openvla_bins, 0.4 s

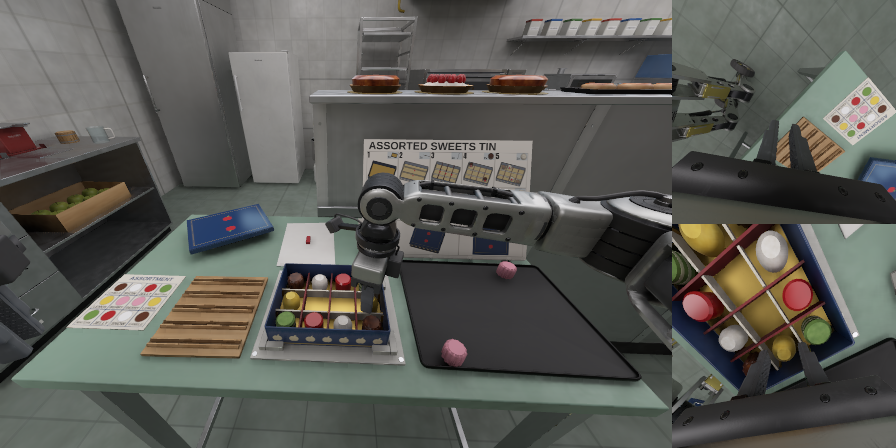R 66 139 455, 0 84 54, 38 -50 78, 39. L -336 121 250, 0 84 54, -44 -48 76, 16. Base. Camera 1268, 0 -84 -54

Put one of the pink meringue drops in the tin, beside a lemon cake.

148 99 117 128 128 128 91 128 128 128 128 128 128 37 128 128 128
